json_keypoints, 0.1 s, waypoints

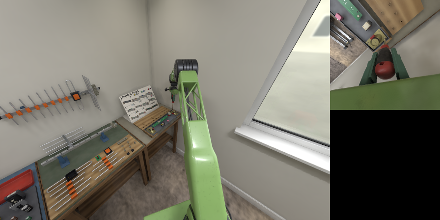R 1033 -217 163, 0 0 -100, 99 11 0, 32. Base. Camera 25 170 760, 79 -23 -56, -28 -96 0
{"arm": {"points": [1032.2, -217.3, 282.5, 1006.8, -219.9, 162.4, 1058.5, -214.2, 162.6]}, "base": [0.0, 0.0, 0.000]}

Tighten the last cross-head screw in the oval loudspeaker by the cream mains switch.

{"arm": {"points": [1032.1, -217.2, 280.5, 1022.4, -218.1, 160.5, 1042.8, -216.0, 160.6]}, "base": [-0.1, 0.0, 0.000]}
